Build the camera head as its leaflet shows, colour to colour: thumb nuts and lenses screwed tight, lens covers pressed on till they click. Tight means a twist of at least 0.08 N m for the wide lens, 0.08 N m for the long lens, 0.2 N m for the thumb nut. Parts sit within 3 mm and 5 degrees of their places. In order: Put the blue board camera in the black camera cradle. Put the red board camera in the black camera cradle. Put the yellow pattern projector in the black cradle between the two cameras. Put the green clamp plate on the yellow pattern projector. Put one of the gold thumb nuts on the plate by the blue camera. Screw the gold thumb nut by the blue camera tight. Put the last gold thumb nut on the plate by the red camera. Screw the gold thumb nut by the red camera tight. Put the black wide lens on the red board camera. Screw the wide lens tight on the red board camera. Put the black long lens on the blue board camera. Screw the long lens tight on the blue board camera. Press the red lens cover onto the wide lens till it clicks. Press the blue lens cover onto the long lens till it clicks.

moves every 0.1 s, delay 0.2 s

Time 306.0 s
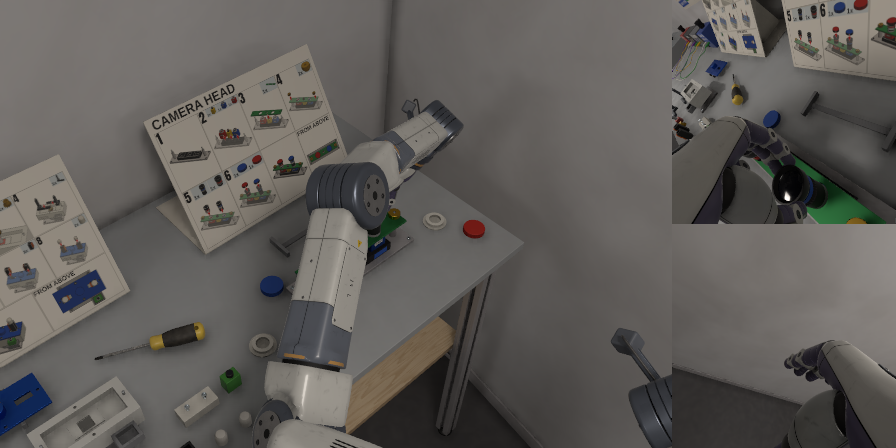C546 R613707350500600500596500530096t515488623i521606624m504606625r487607622l472604602e601676261 L524743498500600500599500514033t515477625i524430625m506430625r490460564l479461557e508673433

L499499500500555500500e461471484
L500499500500556500500r500500497l500500498
L500499500500556500500e452482485
L500500500500556500500r500499497l500500498
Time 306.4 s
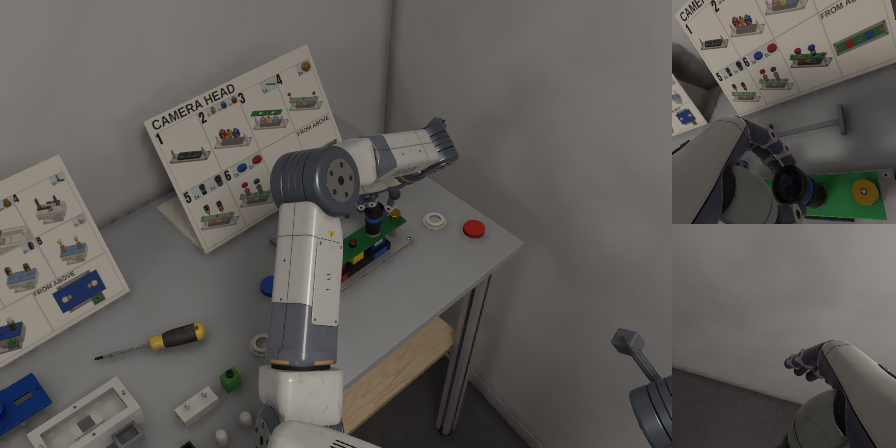C546 R613707350500600500596500530096t515488623i521606624m504606625r487607622l472604602e601676261 L524743498500600500584500445032t515477624i524430625m506430625r490460560l479460554e493662428

L499499500500556500500e446496487
L500499500500556499500
L500500500500553499500r500499498l500499499e448512492
L500500500500550499500
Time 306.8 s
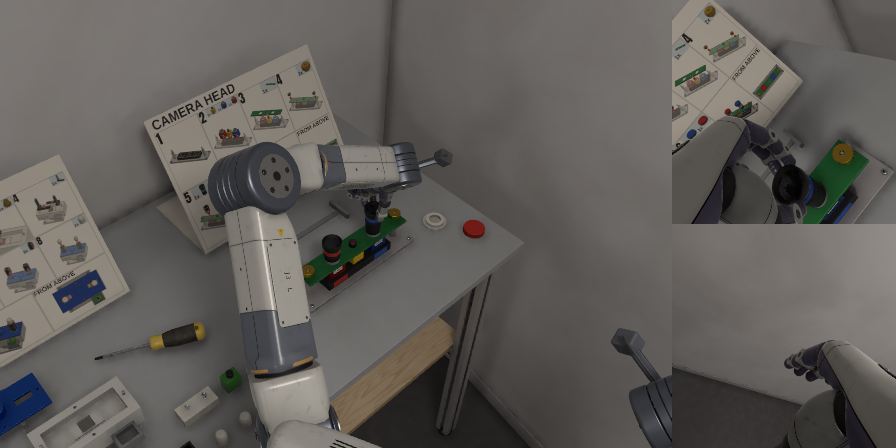C546 R613707350500600500596500530096t515488623i521606624m504606625r487607622l472604602e601676261 L524743498500600500520500402032t515477624i524430626m506430625r490459558l479460553e472661423

L499499500500546500500
L500500500500544500500r499499499l500499499
L499500500500543500500
L499500500500543500500
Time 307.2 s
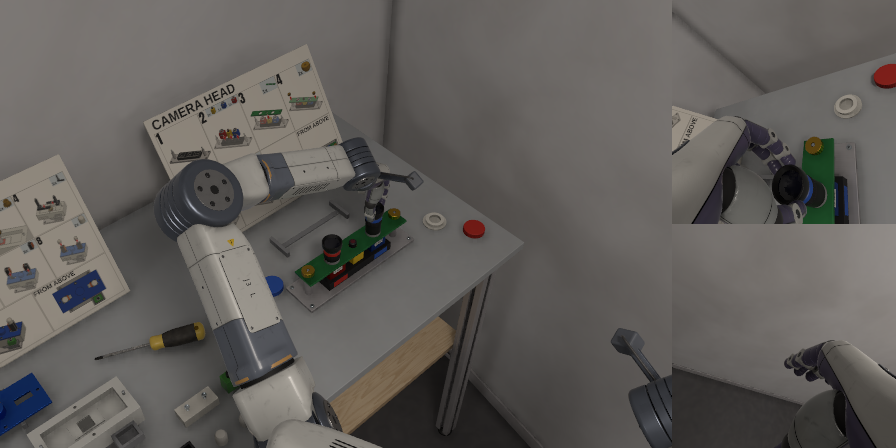C546 R613707350500600500596500530096t515488623i521606624m504606625r487607622l472604602e601676261 L524743498500600500456500410032t515477624i524430626m506430625r490458556l478459551e454672423

L500500500500543500500
L500500500500545500500
L500500500500550500500t497482495i499511497
L501500500500554500500
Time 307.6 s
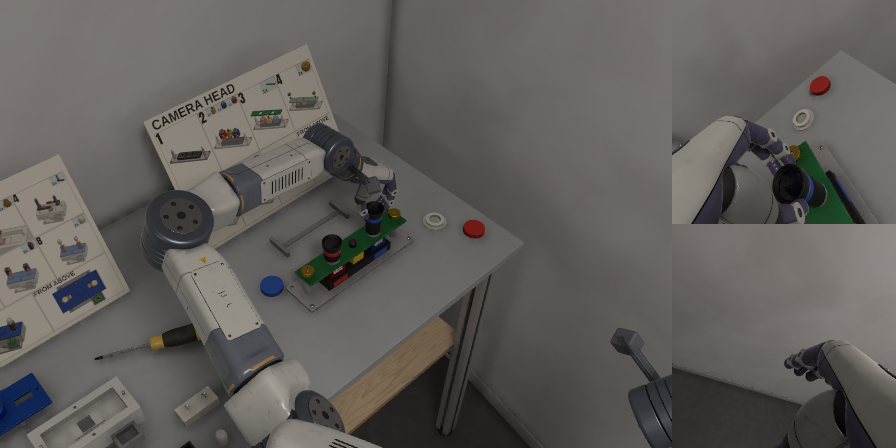C546 R613707350500600500596500530096t515488623i521606624m504606625r487607622l472604602e601676261 L524743498500600499409500458032t520477624i524430626m505430625r489457556l478458551e446691428

L500500501501556500500t492482495
L499500501501548500500
L499501503500528500500t489482495i499506499m501509497
L499501504500510501500t486483495i499504499
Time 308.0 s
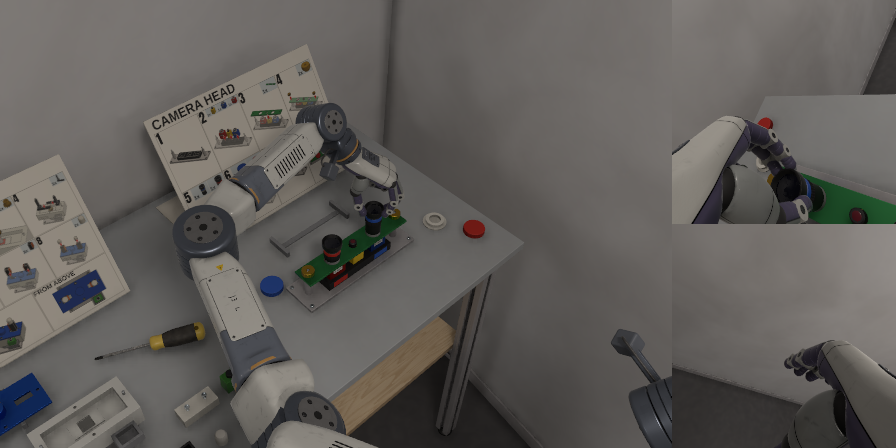C546 R613707350500600500596500530096t515488623i521606624m504606625r487607622l472604602e601676261 L524743497501600500402501520028t524475624i524434624m506431625r489457556l478458551e458705438

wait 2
Lt488487497m500508498
Lt494495499i500501500m500503499
Lt500501500i500499500m500499500
Lt500503500i500497500m500497500
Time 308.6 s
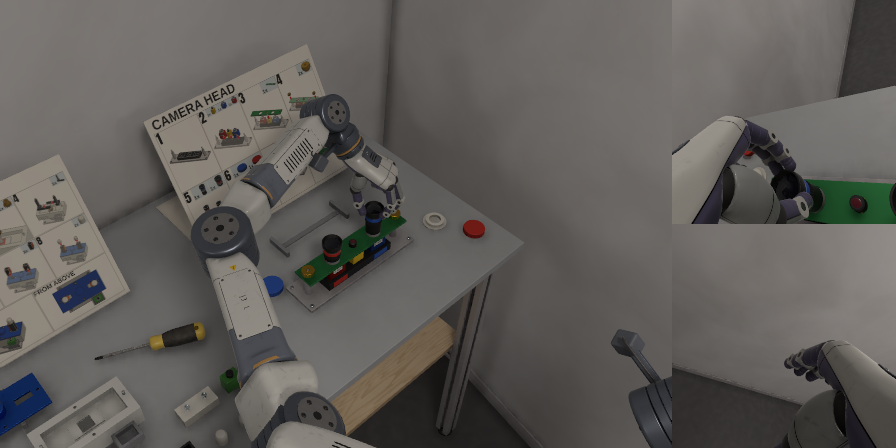C546 R613707350500600500596500530096t515488623i521606624m504606625r487607622l472604602e601676261 L524743497501600499404501529027t524474624i523434624m507431625r489457556l478458551e461707439

Lt499504500i500495500m500495500
Lt494514500i500485500m500486500r500500503l500501503
L499500501t490518500i500481500r500501504
Lt491513500i500487500r500502507l501502506
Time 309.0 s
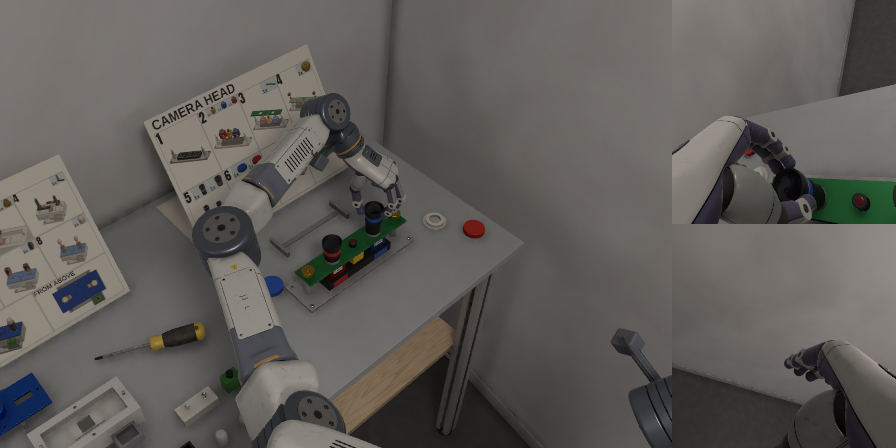C546 R613707350500600500596500530096t515488623i521606624m504606625r487607622l472604602e601676261 L524743498501600500404501529036t525479624i524429625m507426625r489457556l478458551e462707440

Lt495504500i500496500
Lt498499500r500500503l500500503
Lr500500502l500500502
Lr500500502
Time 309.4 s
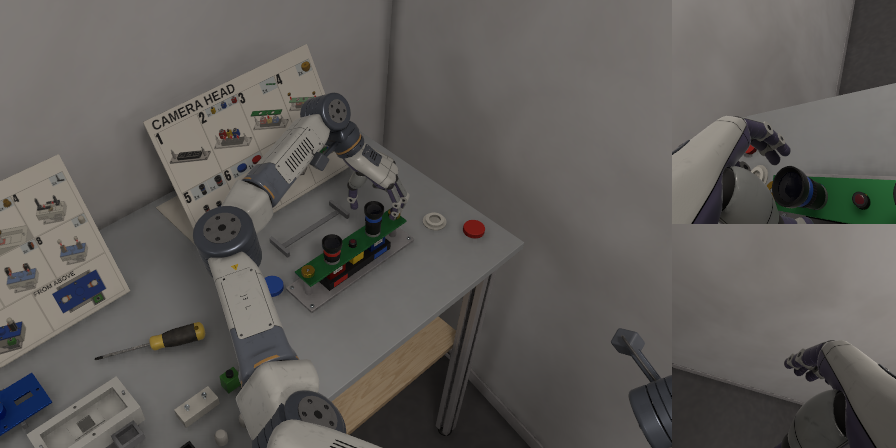C546 R613707350500600500596500530096t515488623i521606624m504606625r487607622l472604602e601676261 L524743498500600500404500528063t516492624i524414625m507415625r490459563l478461557e462707440

L500498500
L503489501500498500500r500500502l501500501
L508478502500494500500
L523479506500489500500
L541488511500484500500
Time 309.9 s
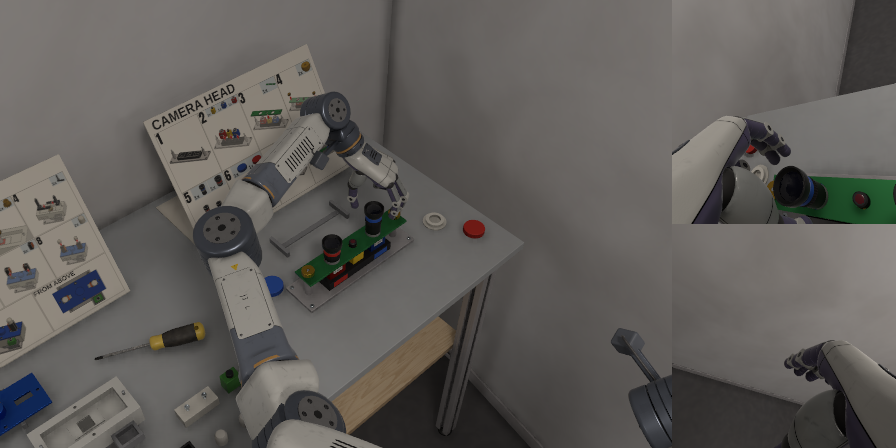C546 R613707350500600500596500530096t515488623i521606624m504606625r487607622l472604602e601676261 L525740498500600500404500527062t516492624i524414625m507415625r490459566l478461559e463708440

L553502514500482500500
L556511515500481500500
L555517515501480500500
L553519515501480500500
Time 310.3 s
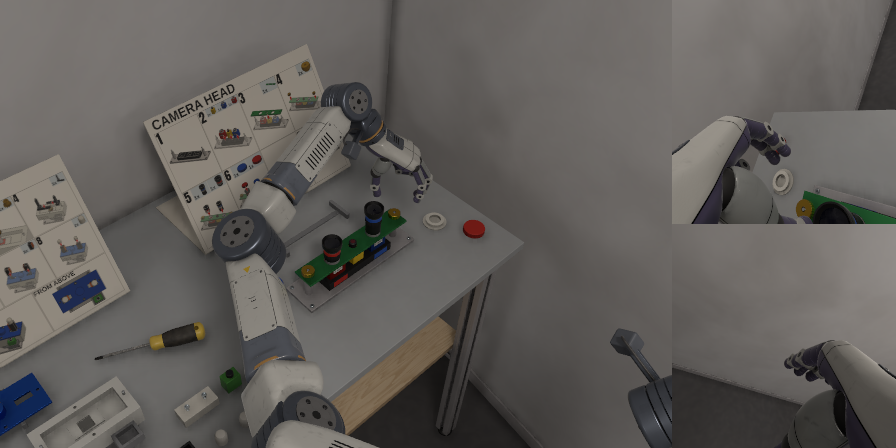C546 R613707350500600500596500529096t515488623i521606624m504606625r487607622l472604602e601676261 L541737502500600499400500505062t516492624i524414625m507415625r490459566l479461559e476715444

L552522514501481500500
L552526514500481500500
L549529514501481500500
L545531513501482500500
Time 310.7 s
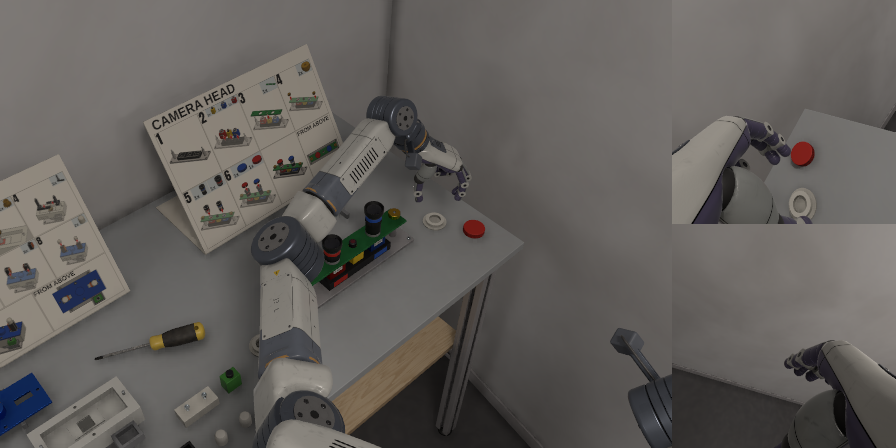C546 R613707350500600500596500530096t515488623i521606624m504606625r487607622l472604602e601676262 L562745508500600499402500479062t516492624i524414625m507415625r490459566l479461559e491721445

L534529510501484500500
L523526506501488500500
L512518504501492500500
hold
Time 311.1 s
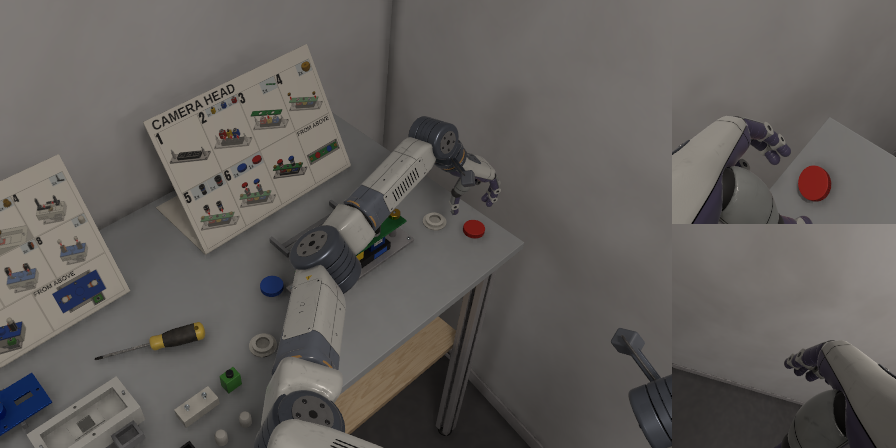C546 R613707350500600500596500530096t515488623i521606624m504606625r487607622l472604602e601676261 L578756512500600499410500456062t516492624i524414625m507415625r490459566l479461559e503725444

hold
hold
hold
hold
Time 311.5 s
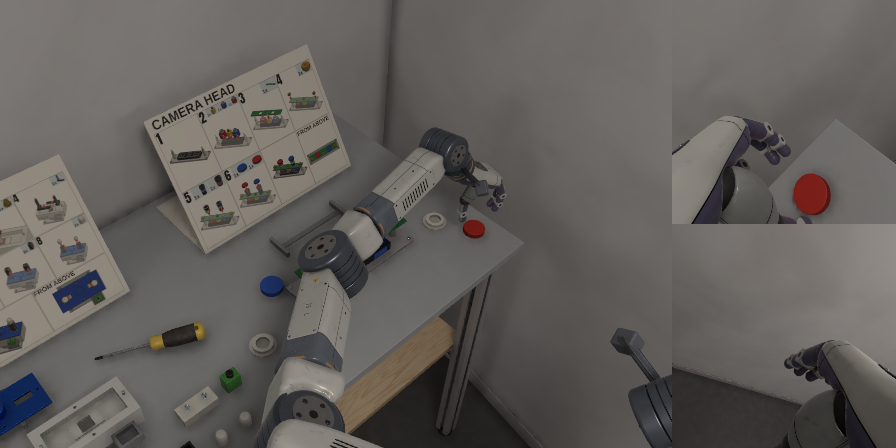C546 R613707350500600500596500530096t515488623i521606624m504606625r487607622l472604602e601676261 L580760513500600500412500452062t516492624i524414625m507415625r490459566l479461559e504726444

L500500499
hold
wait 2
L501508501
L501517501
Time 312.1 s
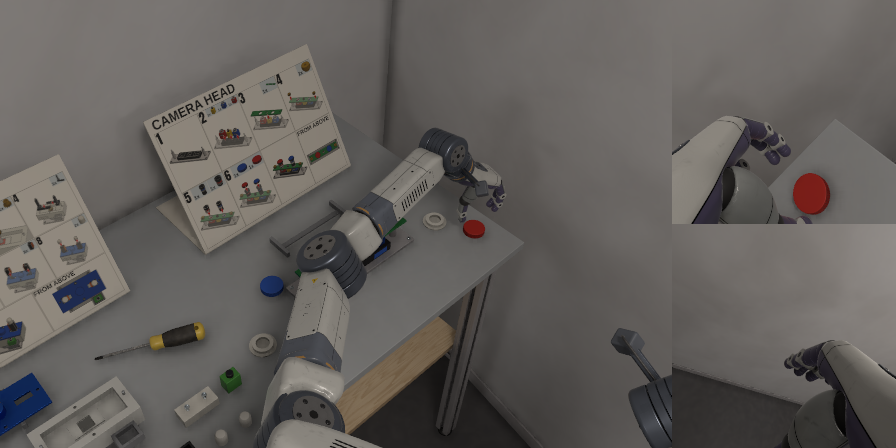C546 R613707350500600500596500530096t515488623i521606624m504606625r487607622l472604602e601676261 L580760513500600500412500452062t516492624i524414625m507415625r490459566l479461559e503726444

L501524501
L500524501
L500521500
L500517500
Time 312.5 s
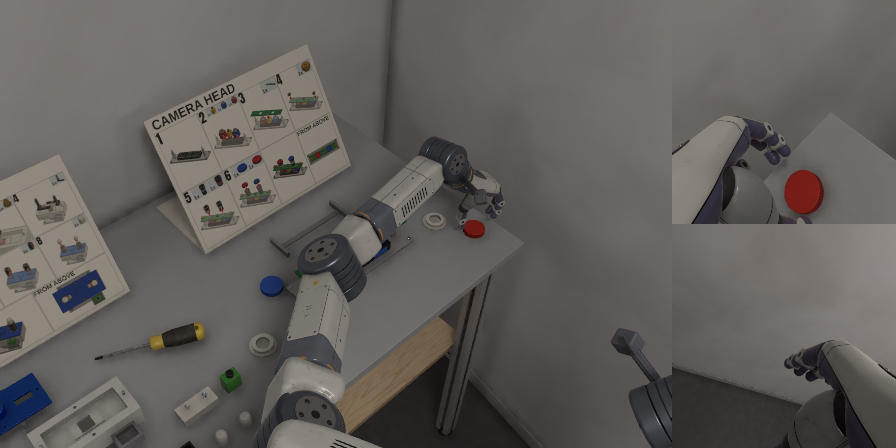C546 R613707350500600500596500530096t515488623i521606624m504606625r487607622l472604602e601676261 L580768513500600500412500452062t516492624i524414625m507415625r490459566l479461559e503729444

L500510500
hold
hold
hold
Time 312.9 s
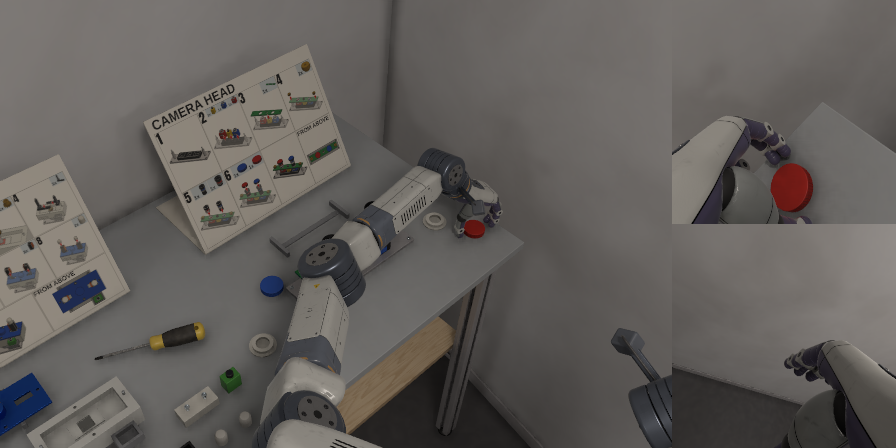C546 R613707350500600500596500530096t515488623i521606624m504606625r487607622l472604602e601676261 L580772513500600500412500452062t516492624i524414625m507415625r490459566l479461559e503730444

Lt499495500i500506500m500505500
hold
Lt500495500i500506500m500505500
Lt500496500i500505500m500505500
Lt500496500i500504500m500505500
Lt500496500i500505500m500505500
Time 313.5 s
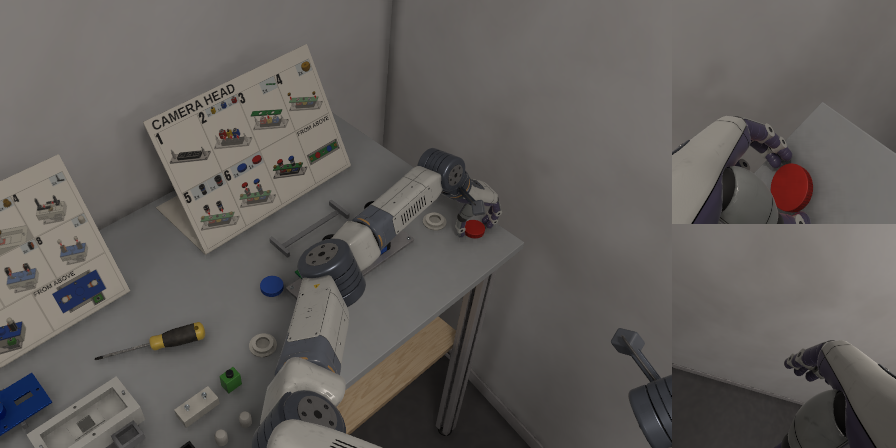C546 R613707350500600500596500530096t515488623i521606624m504606625r487607622l472604602e601676261 L580772513500600500412500452051t515487624i524421625m507420625r490459566l479461559e503730444

Lt500496500i500504500m500505500
Lt500496500i500504500m500505500
Lt500501500i500504500m499500500
L500499500t501486498i499505499m500506498r500500499l500500499
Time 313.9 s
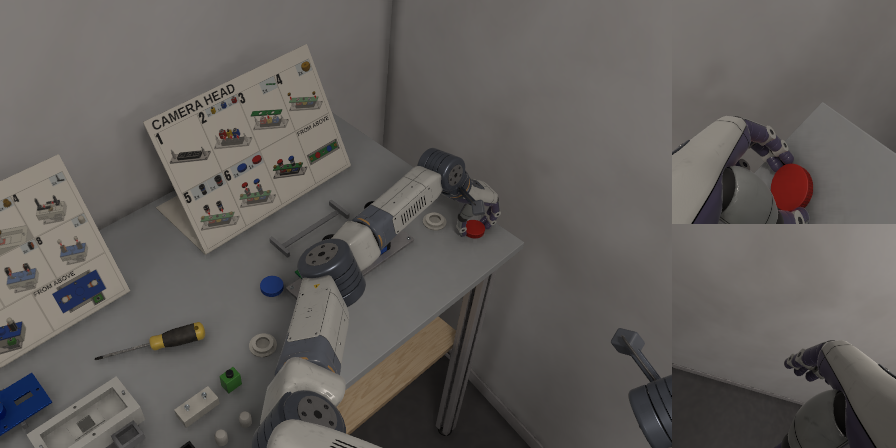C546 R613707350500600500596500530096t515488623i521606624m504606625r487607622l472604602e601676261 L580772513500600500412500452042t515484625i524426625m507426626r490459566l479461559e503730444

L500498500t502471493i499511498m499512496r500500497l500500497
L500495500t504460487i498516496m499518494
L499487500t503463488i498517496r500500497l501499497
L499475500t503463487i498520495m500521493r500500497l501499498
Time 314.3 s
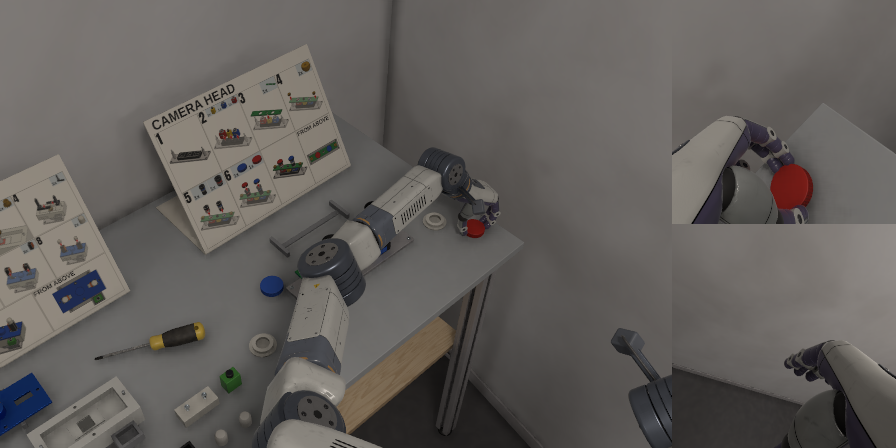C546 R613707350500600500596500530096t515488623i521606624m504606625r487607622l472604602e601676261 L580771513500600500412500452039t515481624i524427625m505427625r490459564l478461557e503730444

L494463498500501500500l501499498
L488454494r500500497l500500498
L478451490
L469455486t503462487i497518495r500499497l500500498
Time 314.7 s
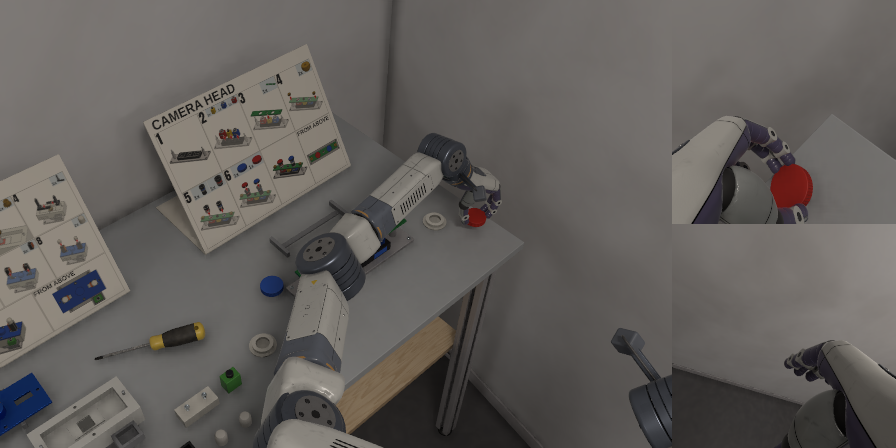C546 R613707350500600500596500530096t515488623i521606624m504606625r487607622l472604602e601676261 L578758512500600500412500453038t515481624i524428625m506427625r490459561l479460554e501726445

L461463483
L456469480
L452476479m500520493r500499498l500499498
L450481477e436462487
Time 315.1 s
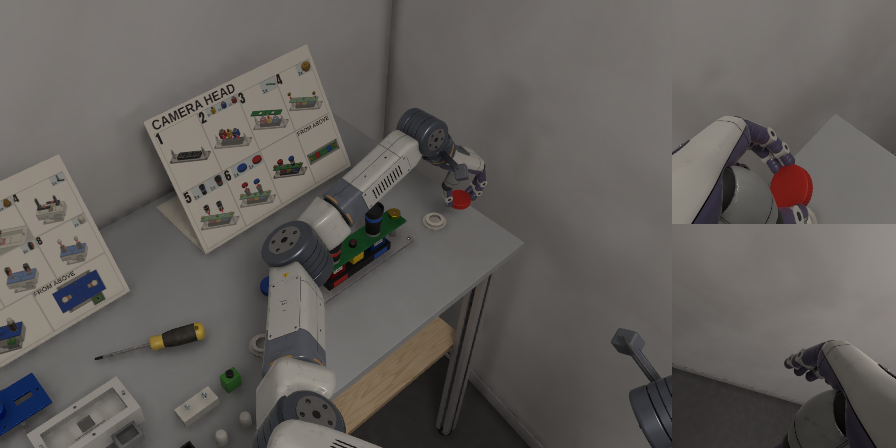C546 R613707350500600500596500530096t515488623i521606624m504606625r487607622l472604602e601676261 L564742506500600501412501453038t515481624i524428625m506427625r490459558l478460552e483719445

L449486477e437460479
L448490476499500500500e443464475
L448493477e448468471
L447496477
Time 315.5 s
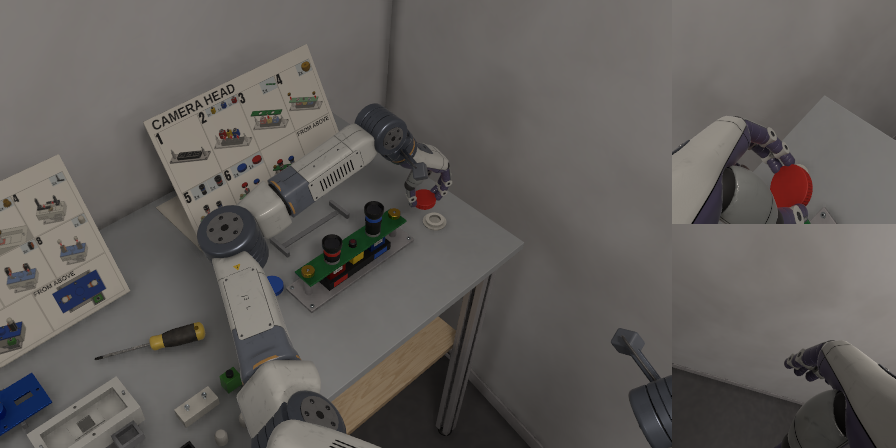C546 R613707350500600500596500530096t515488623i521606624m504606625r487607622l472604602e601676261 L544736497500600501412500453038t515481624i524428625m506427625r490458556l478459551e458704438

L446499477
L447502477
L449505477
L452508478
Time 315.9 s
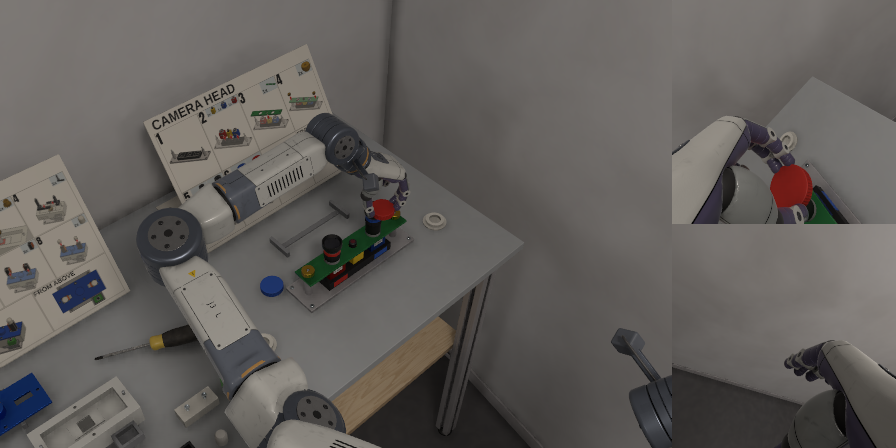C546 R613707350500600500596500530096t515488623i521606624m504606625r487607622l472604602e601676261 L522735488500600501412500453038t515481624i524428625m506427625r490458556l478459551e439695424

L458512481t502462487r500499499
L468515486
L481513492t501465488i498517495m500519493
L492507497t501473493i499513497m500515495
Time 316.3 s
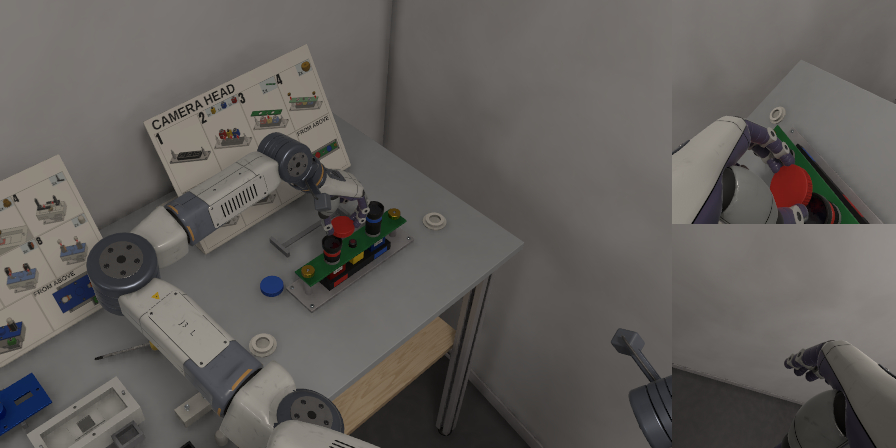C546 R613707350500600500596500530096t515488623i521606624m504606625r487607622l472604602e601676261 L505739480500600500412501453038t515481624i524429625m506427625r490457556l478459551e427696411

hold
Li498512497
hold
L500500500
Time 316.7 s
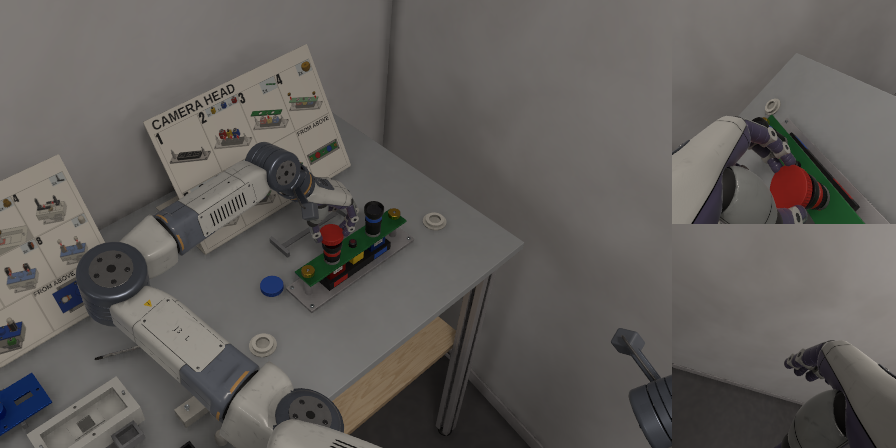C546 R613707350500600500596500530096t515488623i521606624m504606625r487607622l472604602e601676261 L503741479500600500412500453038t514481625i524429625m507427625r490457556l478459551e426696410

L501502499
L501504499499500501500
L501506499t503472492
L501507500
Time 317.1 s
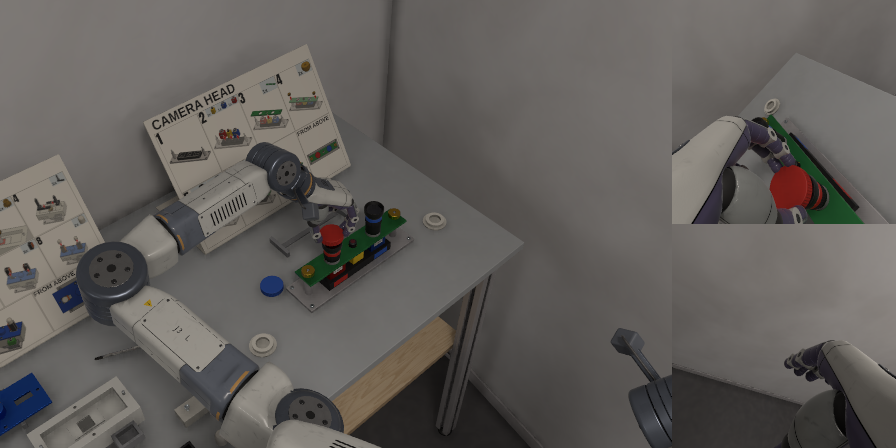C546 R613707350500600500596500530096t515488623i521606624m504606625r487607622l472604602e601676261 L504742479500600500412500453038t514481624i524429625m507427625r490457556l478459551e426696410

L500508500
L500508500
L500507500
L500506500
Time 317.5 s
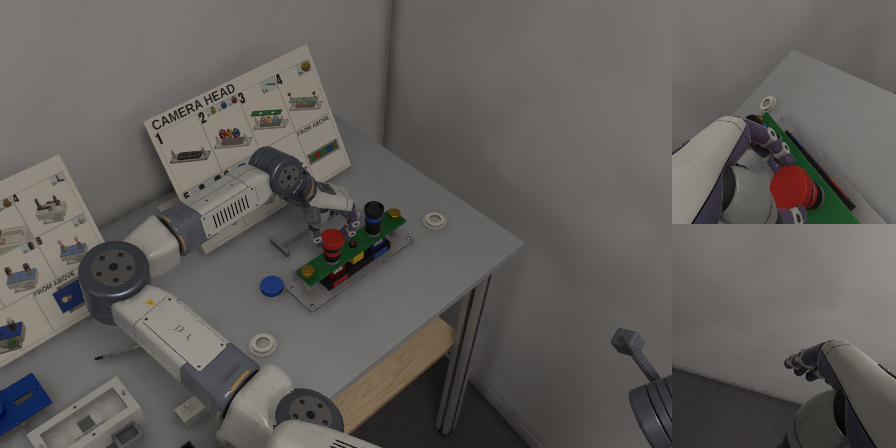C546 R613707350500600500596500530096t515488623i521606624m504606625r487607622l472604602e601676261 L504745479499600499412499453038t514481624i524429625m507427625r490457556l478459551e426696410

L500506500
L500505500
L500506501t504468491i498514497m499517495
L500508501t505465489i498516496m499518494
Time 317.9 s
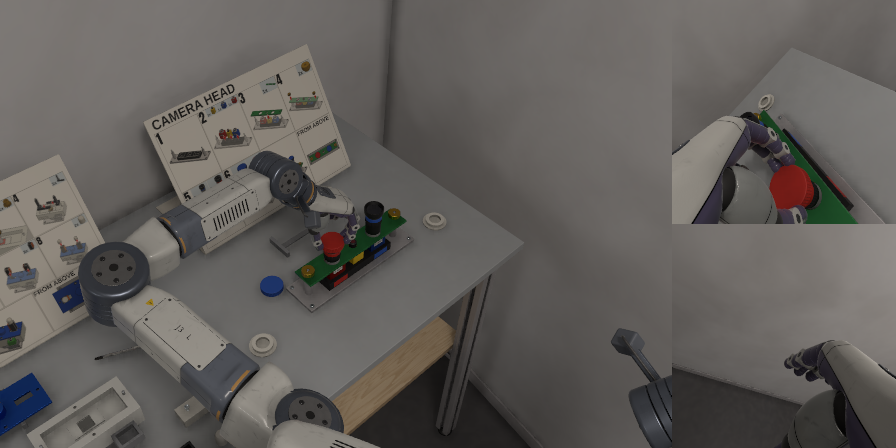C546 R613707350500600500596500530096t515488623i521606624m504606625r487607622l472604602e601676261 L504746479499600499412499453038t514481624i524429625m507427625r490457556l478459551e426697410

L500508501t505461487i498518495m499520493
L500509501
hold
Li497517495
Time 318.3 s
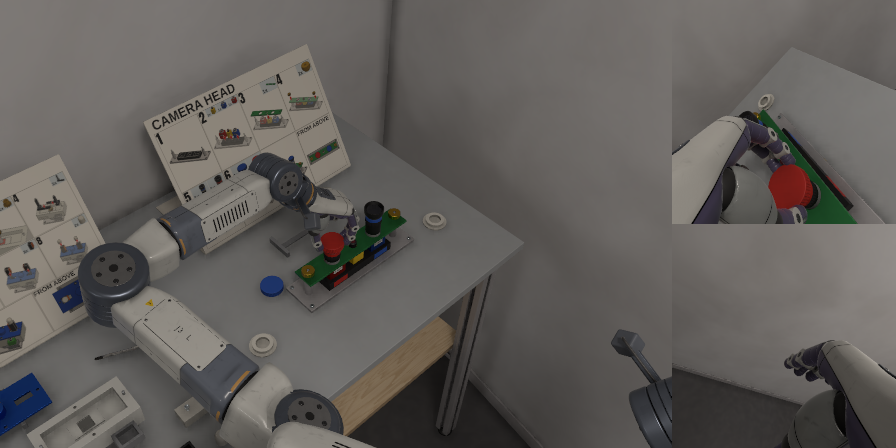C546 R613707350500600500596500530096t515488623i521606624m504606625r487607622l472604602e601676261 L504747479500600500412500453038t514481624i524430625m505427625r490457556l478459551e426697411

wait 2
L500505501
L500503501
L499500501
L499498501
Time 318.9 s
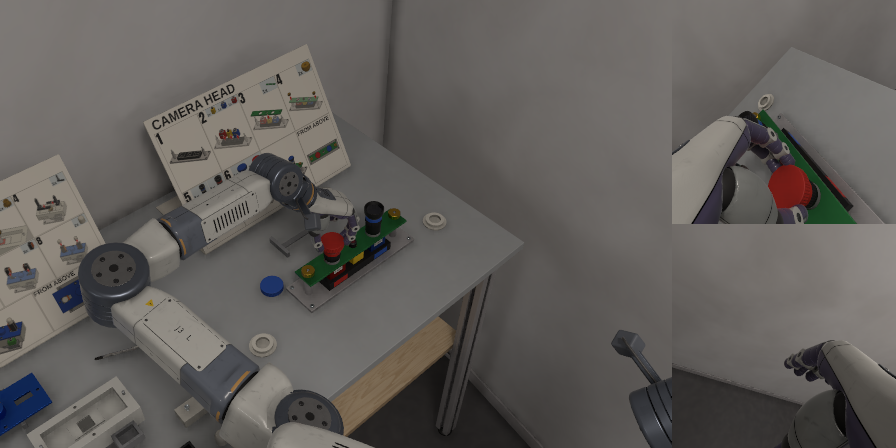C546 R613707350500600500596500530096t515488623i521606624m504606625r487607622l472604602e601676261 L504747479499600499412499453037t515481624i523430625m505428625r490457556l478459551e426697411

hold
Lt502464488i498515496m501518493
Lt502463487i498516496
Lt503461486i498517495m500519492
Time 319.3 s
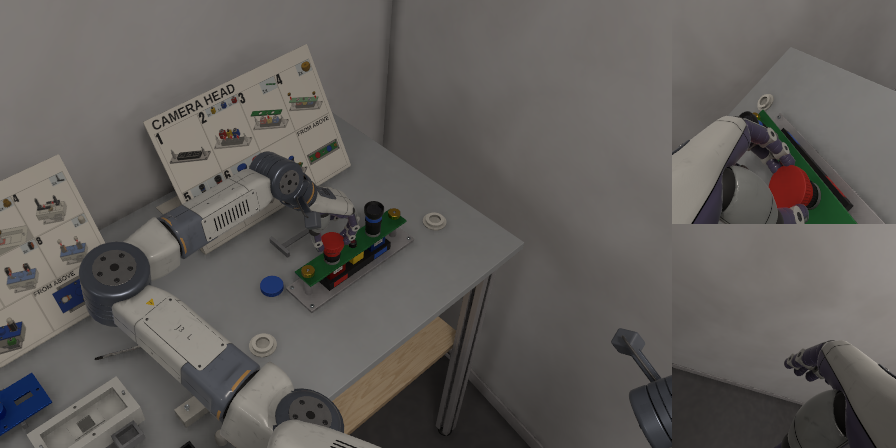C546 R613707350500600500596500530096t515488623i521606624m504606625r487607622l472604602e601676261 L504747479499600499412499453038t516481624i524429625m506427625r490457556l478459551e426697411

Lm500519493
Lt501480495i499509498m500510497
L500500500t500501500i499500500m500501500
Lt500502500i500498500m500498500
Lt500504500i500496500m500496500
Lt500509500i500489500m500490500r500501502l500501501
Lt499511500i500485500m500487500r500503503l501502505
Lt499507500i500491500m500492500r500502506l500501504
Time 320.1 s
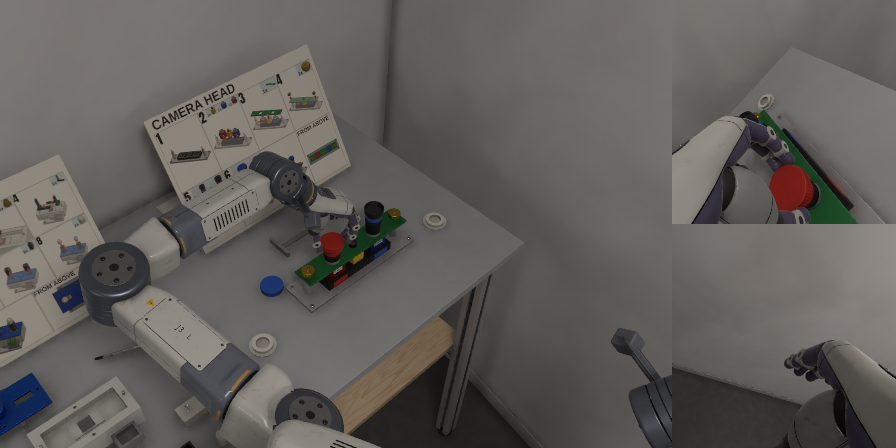C546 R613707350500600500596500530096t515488623i521606624m504606625r487607622l472604602e601676262 L504747479499600499412499453049t516487624i524424625m506422626r490457556l478459551e426697411

Lt499501500r500501504l500501503
Lm500501500l501501504
Lr500500502l501501504
Lr500500502l501500504
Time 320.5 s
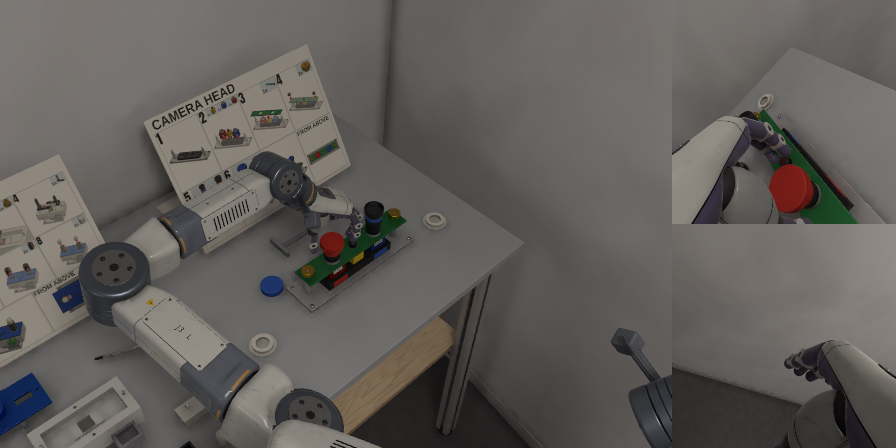C546 R613707350500600500596500530096t515488623i521606624m504606625r487607622l472604602e601676261 L504747479499600499412499453063t515492625i524414625m506414626r490460561l478461556e426697411

Lr500500502l500500502
Lr500500502
Lr500500502
Lr500500502
L500499500
L500494500500498500500
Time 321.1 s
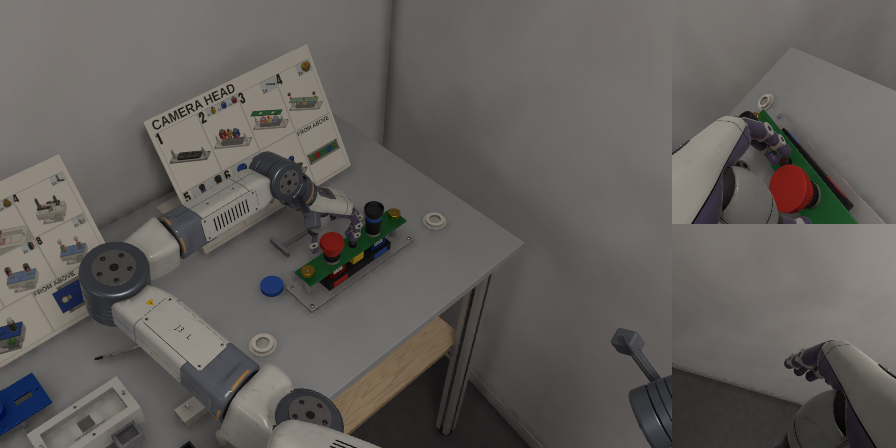C546 R613707350500600500596500530096t515488623i521606624m504606625r487607622l472604602e601676261 L504747479499600499412499453062t515492625i524414625m506415626r490460565l479461560e426697411

L499485500500494500500
L497480499500488500500
L493481498500484500500
L488486497501482500500
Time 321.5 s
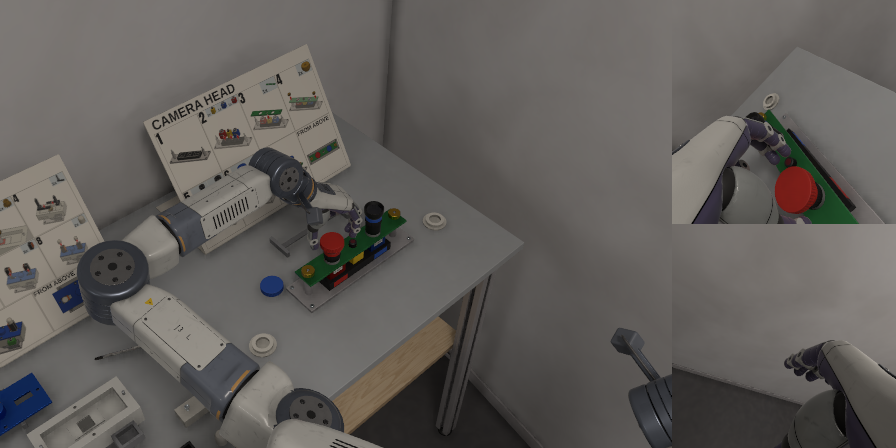C546 R613707350500600500596500530096t515488623i521606624m504606625r487607622l472604602e601676261 L503742479499600499416499446062t515492625i524415625m506415626r490460566l479461560e426694409

L483492497501482499500
L480498496500481499500
L479503496500481500500
L480506496500481500500
